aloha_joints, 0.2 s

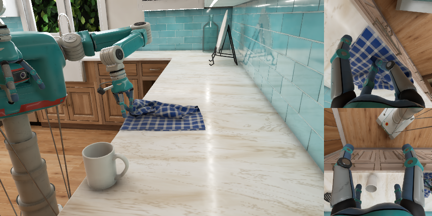R joints 106 28 -70 84 107 -97 -10, 419 1 233, 0 0 -100, 0 100 0, 126, tips 0 -73 123, 72 0 123, 0 72 123, -72 0 123. L joints 57 92 -61 138 -102 82 -67, 333 377 62, 14 15 -98, -62 -76 -21, 0, tips 0 1 122, 75 0 122, 0 -9 129, -78 0 121. Torso joints 478. Camera 1141 -23 401, -77 53 -36, 58 81 -3
[0.987, 1.606, -1.067, 2.409, -1.783, 1.431, -1.168, 0.00, 0.000, 0.001, 0.122, 0.075, 0.000, 0.122, 0.000, -0.009, 0.129, -0.078, 0.000, 0.121, 1.853, 0.482, -1.213, 1.460, 1.867, -1.697, -0.174, 1.00, 0.000, -0.073, 0.123, 0.072, 0.000, 0.123, 0.000, 0.072, 0.123, -0.072, 0.000, 0.123, 0.478]

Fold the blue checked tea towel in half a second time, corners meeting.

[0.986, 1.590, -1.072, 2.410, -1.803, 1.436, -1.160, 0.00, 0.000, -0.021, 0.105, 0.076, 0.000, 0.122, 0.000, 0.037, 0.094, -0.078, 0.000, 0.121, 1.852, 0.482, -1.213, 1.459, 1.867, -1.697, -0.175, 1.00, 0.000, -0.073, 0.123, 0.072, 0.000, 0.123, 0.000, 0.072, 0.123, -0.072, 0.000, 0.123, 0.478]
